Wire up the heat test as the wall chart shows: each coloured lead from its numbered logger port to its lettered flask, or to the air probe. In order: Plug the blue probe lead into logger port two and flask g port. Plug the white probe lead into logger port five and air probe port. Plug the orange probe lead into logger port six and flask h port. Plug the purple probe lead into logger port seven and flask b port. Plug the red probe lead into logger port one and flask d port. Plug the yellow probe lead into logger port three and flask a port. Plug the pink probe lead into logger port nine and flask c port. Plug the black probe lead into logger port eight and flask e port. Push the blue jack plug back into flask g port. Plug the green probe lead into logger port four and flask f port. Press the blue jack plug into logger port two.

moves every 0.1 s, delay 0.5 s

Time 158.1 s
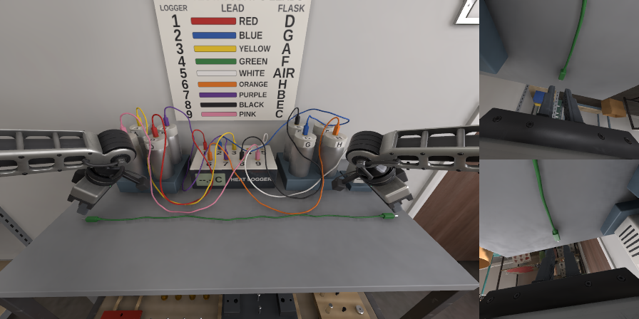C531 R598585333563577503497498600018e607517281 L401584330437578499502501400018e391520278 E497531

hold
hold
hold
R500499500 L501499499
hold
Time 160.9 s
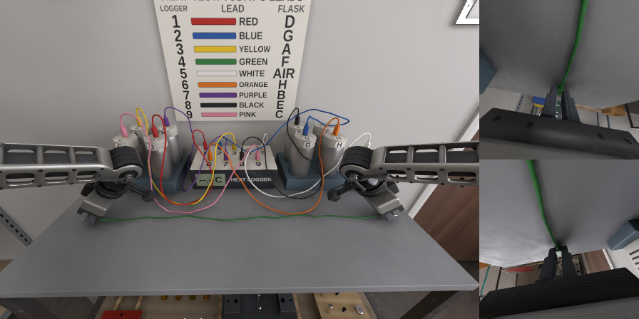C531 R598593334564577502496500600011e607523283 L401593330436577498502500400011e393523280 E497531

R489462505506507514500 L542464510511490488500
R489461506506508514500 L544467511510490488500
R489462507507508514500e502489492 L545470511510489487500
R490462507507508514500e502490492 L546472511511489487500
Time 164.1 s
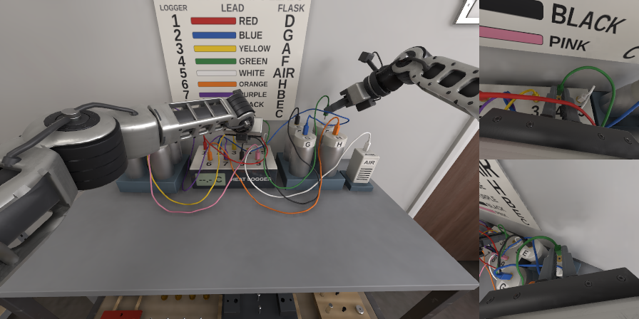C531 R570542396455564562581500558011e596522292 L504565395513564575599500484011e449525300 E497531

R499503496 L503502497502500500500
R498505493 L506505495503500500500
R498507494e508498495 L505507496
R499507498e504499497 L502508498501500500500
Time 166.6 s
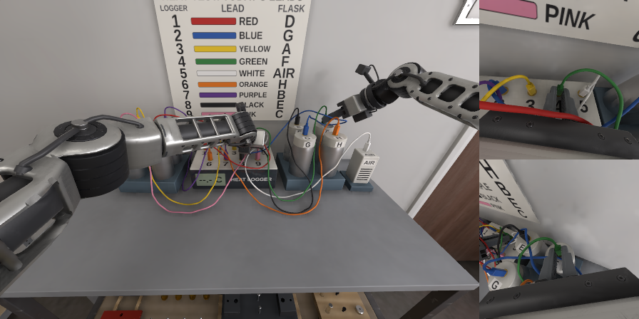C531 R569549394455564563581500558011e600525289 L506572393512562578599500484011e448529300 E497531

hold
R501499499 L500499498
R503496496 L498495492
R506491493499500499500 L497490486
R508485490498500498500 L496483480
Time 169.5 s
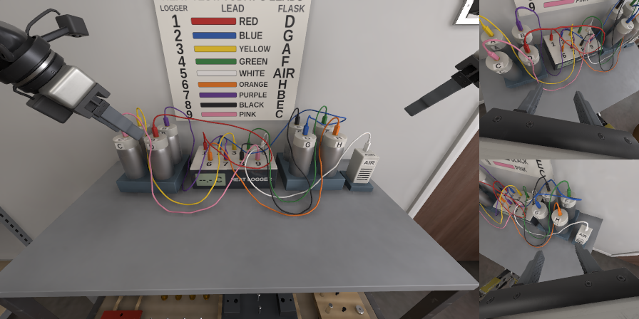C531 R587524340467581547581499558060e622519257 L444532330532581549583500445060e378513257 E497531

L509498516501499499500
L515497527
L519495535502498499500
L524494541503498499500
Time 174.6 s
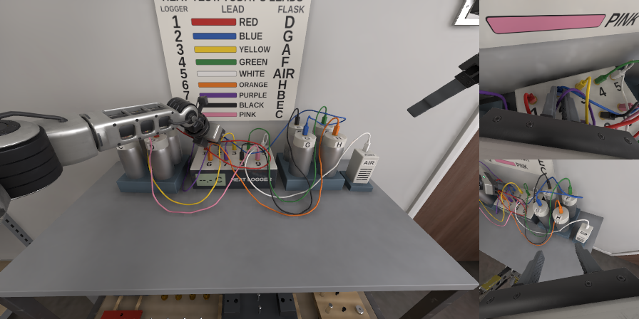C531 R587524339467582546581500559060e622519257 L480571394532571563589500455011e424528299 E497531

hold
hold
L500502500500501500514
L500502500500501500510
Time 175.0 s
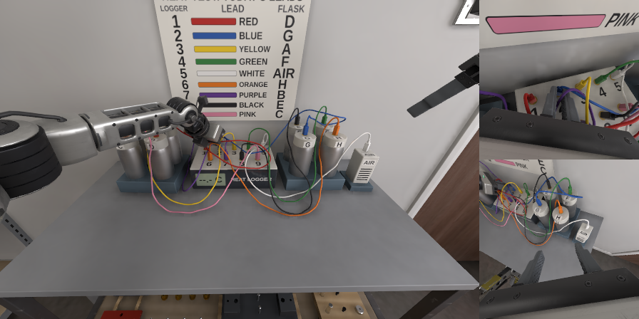C531 R587524339467582546581500559060e622519256 L480570394532571563589500455011e424528298 E497531

L501502500499500500500
hold
hold
hold
L499499499
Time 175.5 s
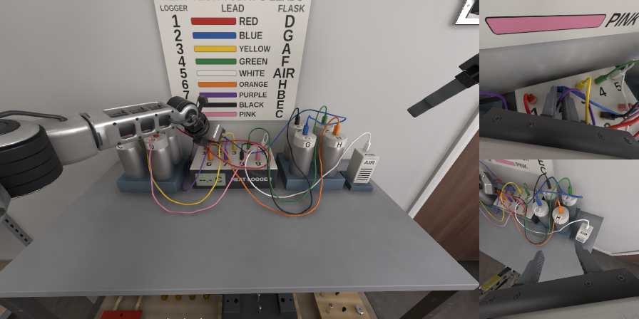C531 R587524339467582546581500559060e622519256 L480570394532571562589500455011e424528298 E497531

L496496495
L493493491
L492489487
L492484485
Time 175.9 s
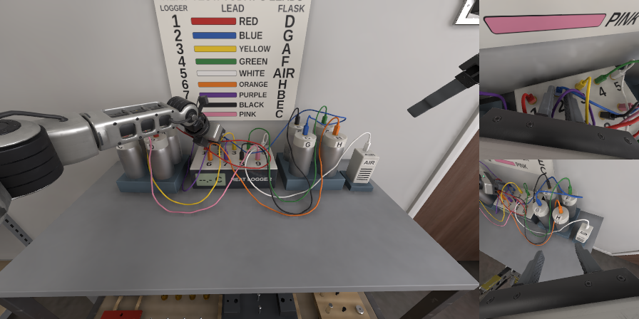C531 R587524339467582546581500559060e622519256 L480571393532572562589500455021e425528298 E497531

L494473489
L498464495
L500455499
L500450499
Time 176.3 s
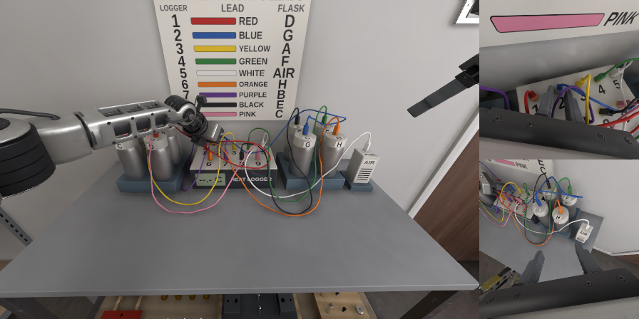C531 R587524339467582546581500559060e622519256 L479569391531572562589500455021e422527297 E497531

L500448497
L499449494499501500500
L491456484498501501500
L483465472498502501500
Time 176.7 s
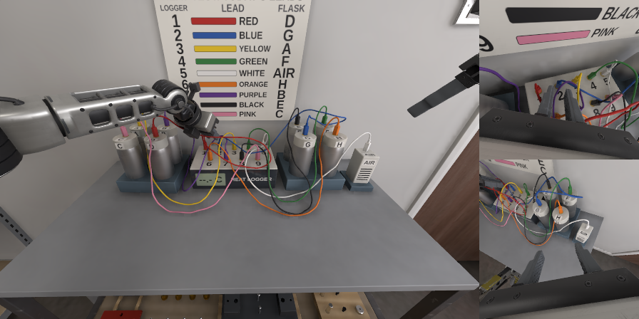C531 R587524339467582546581500559060e623519256 L476558387531572562589500455021e416521295 E497531

L478476463498502501500e468483479
L476487459498501501539
L475497456498501501500
L474502455498502501500
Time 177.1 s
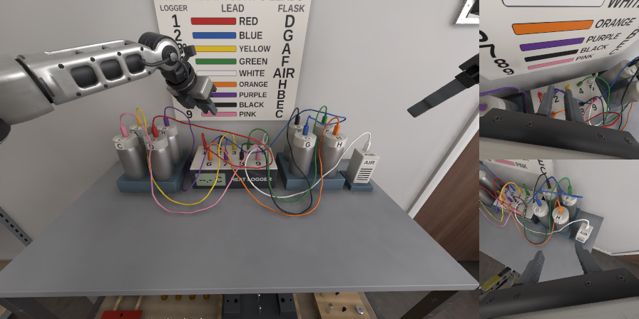C531 R587524339467582546581500559060e622519256 L476539386532572562589500454021e419512293 E497531

L474503453497502501500
L475504452497502501500
L477503455497502501500
L480503460497502501500
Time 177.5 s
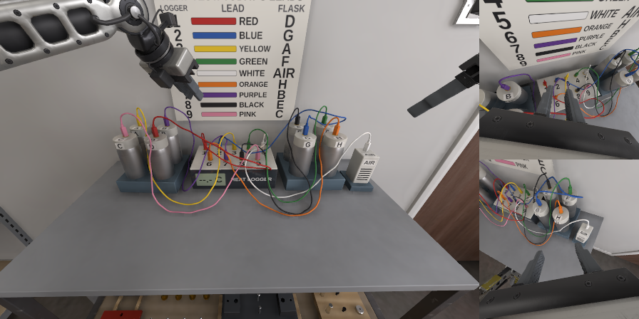C531 R587524339467582546581500559060e622519256 L469525373532574559588500452023e407505285 E497531

L485503470
L490503480498501501500
L495502490
hold
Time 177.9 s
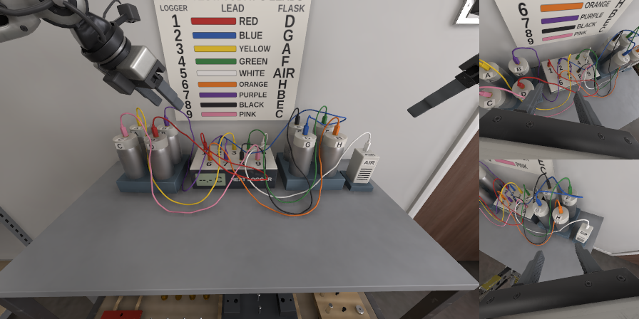C531 R587524339466582546581500559060e622519256 L457526351532576556587500450060e390507272 E497531

hold
hold
hold
hold
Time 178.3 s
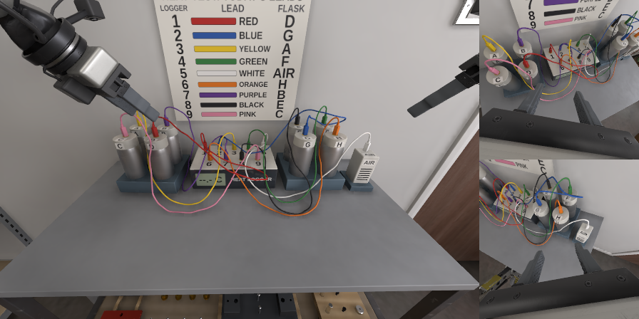C531 R587524339467582546581500559060e623519256 L450526337532578553586500448060e382510263 E497531

hold
hold
hold
hold
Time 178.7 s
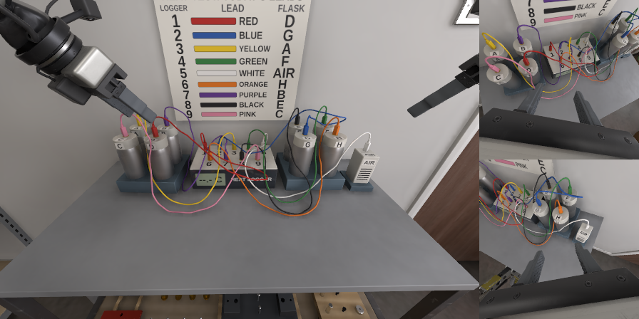C531 R587524339467582546581500559060e622519256 L450527337532579553586500448060e382510262 E497531

hold
hold
hold
hold
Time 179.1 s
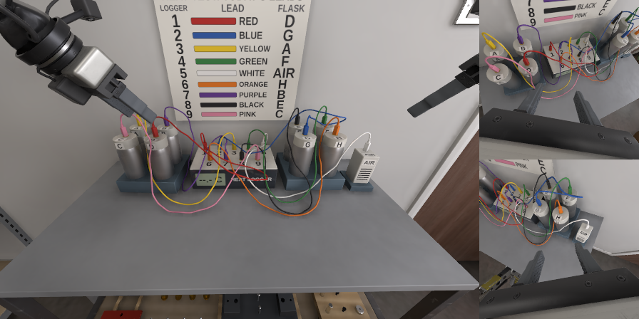C531 R587524339467582546581500559060e622519256 L450527337532579553586500448060e382510263 E497531

done
